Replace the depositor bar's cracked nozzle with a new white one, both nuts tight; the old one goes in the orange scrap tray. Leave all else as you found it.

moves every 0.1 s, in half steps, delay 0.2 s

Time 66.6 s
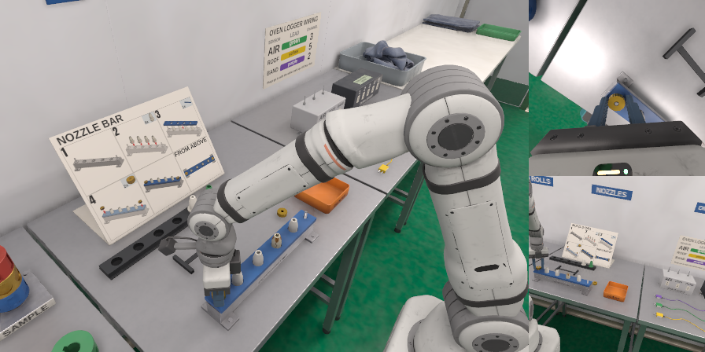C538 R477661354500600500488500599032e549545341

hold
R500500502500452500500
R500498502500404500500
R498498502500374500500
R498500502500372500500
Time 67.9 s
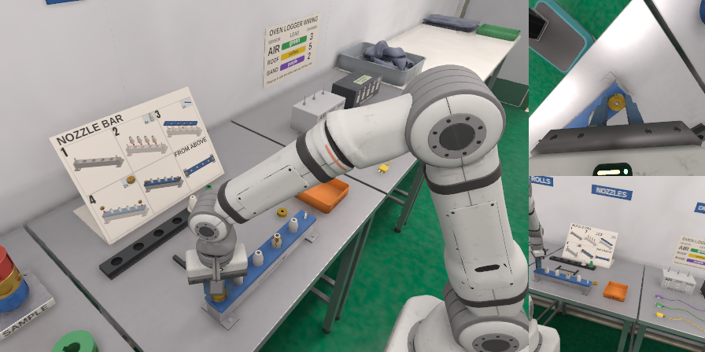C538 R477660355500600500406500467029e549545341

R500500502500372498500
R500500502500372500500
R500498502500374500500
R500498502500374500500
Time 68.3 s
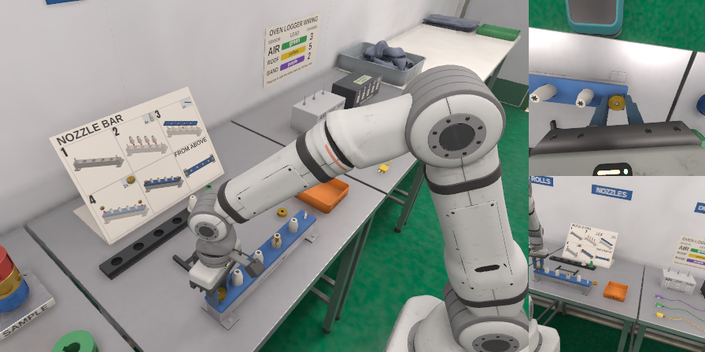C538 R477660355500600500465500406029e549545341

R500498504500372500500
R500498504500372498500
R500498504500372500500
R500498504500380500500
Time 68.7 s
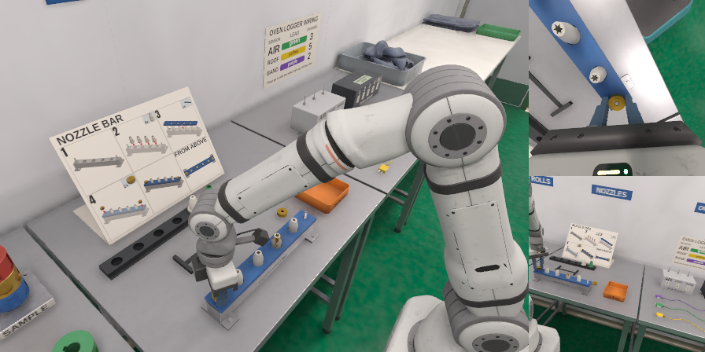C538 R476660355500600500550500413029e549545341

R500498504500422500500
R500498504502466500500
R500498504502494500500
hold
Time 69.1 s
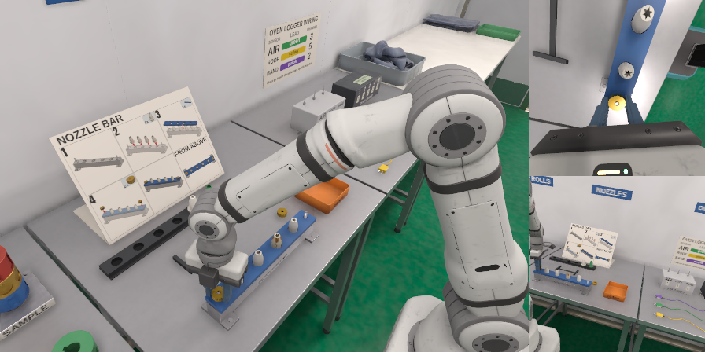C538 R476660354500600500596500472029e549545341

hold
R500496504
R500492502
R500490502
R500488502
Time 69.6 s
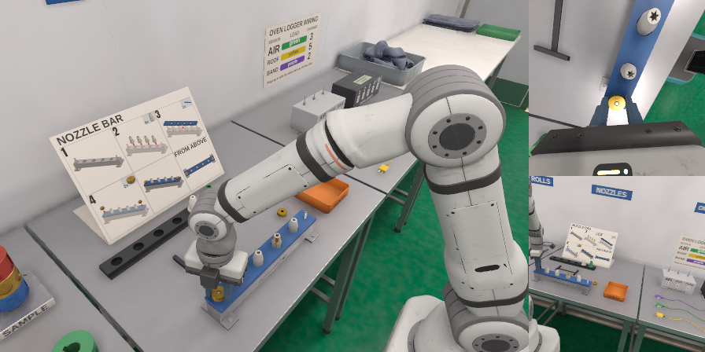C538 R476660354500600500597500475029e549545341

R500490500
hold
hold
hold
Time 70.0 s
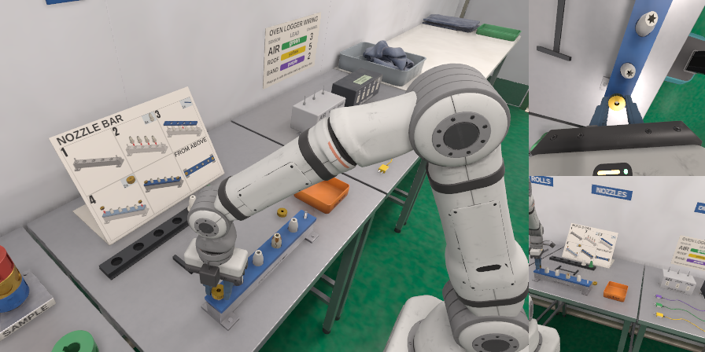C538 R476658354500600500597500475029e550544341

R500484500
R498470500
R488462505
R475468512
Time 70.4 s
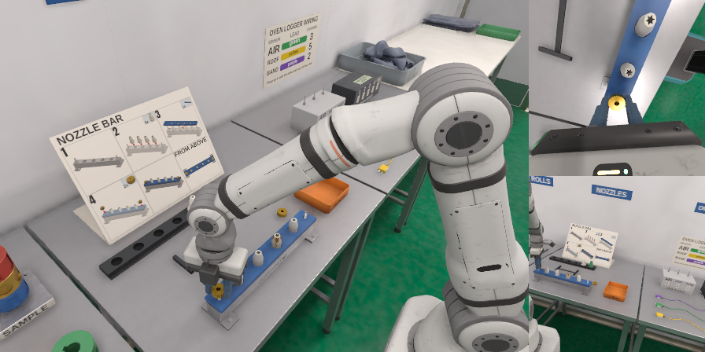C538 R476657354500600500597500474029e551544341

R448484526
R429504537
R421530540
R430550535
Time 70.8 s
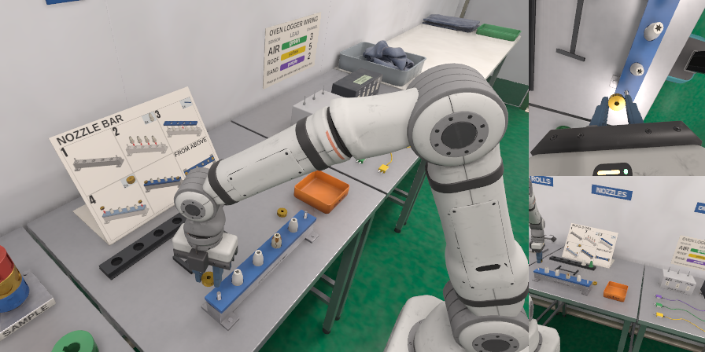C538 R471651357500600501597500474029e550545341

R455576521
R481592509
R496586500
R500564500
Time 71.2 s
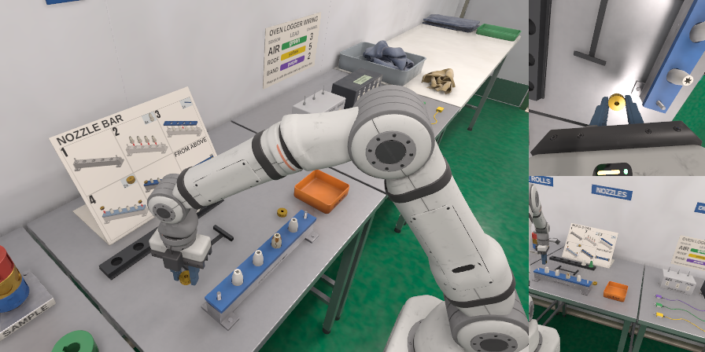C538 R457663364501600500597500474029e536554346

R500542500
R500528502
hold
R500504500
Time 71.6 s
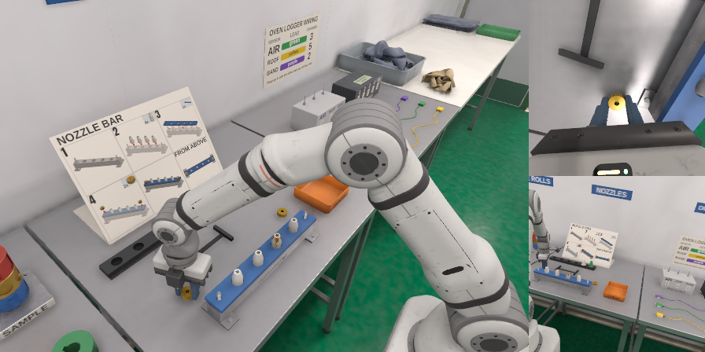C538 R457675364500600501597500474029e529559347

hold
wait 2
R500498500500500500514
hold
hold
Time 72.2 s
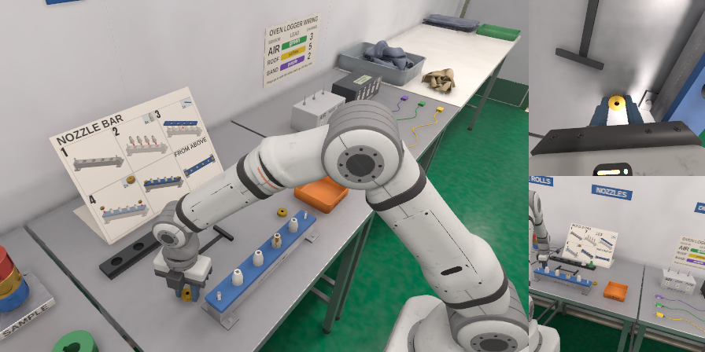C538 R457677364500600501597500474029e528560348

hold
hold
hold
R500482502
R500460502
